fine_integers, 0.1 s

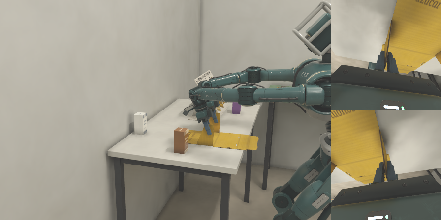R 538 -146 74, -34 2 -94, -2 -100 -1, 9. L 543 61 76, -34 -1 -94, -2 -100 2, 9. Base. Camera 301 1682 647, 27 -92 -27, -96 -28 -1
53809,-14594,7434,-30797,320,5478,872,54296,6123,7603,30813,-292,-5460,870,0,0,0

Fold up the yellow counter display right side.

53621,-14679,7493,-31002,341,5023,427,54104,6257,7606,31027,-271,-5009,462,-19,-26,-1
